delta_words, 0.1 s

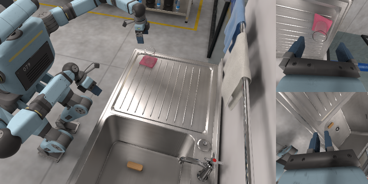R -209 796 675, 61 79 -7, 57 -50 -65, 17. L 34 740 1079, 15 99 -4, 29 0 96, 94. Camera 1831, 0 76 65, 100 0 0

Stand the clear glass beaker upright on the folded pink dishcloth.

done
